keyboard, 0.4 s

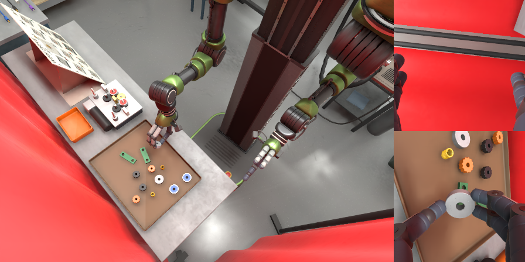R -96 923 385, -32 76 -57, -62 -62 -47, 30, tips 0 -24 145, 12 22 146, -12 23 146. L 240 786 235, -66 -7 -74, -5 100 -5, 126, tips 0 75 145, 12 -74 147, -12 -74 147. Base. Camera 1857, 6 90 43, 100 -7 0

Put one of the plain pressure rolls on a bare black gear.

R> a58 r8 w52 i20 q26 j20 x15 L> s1
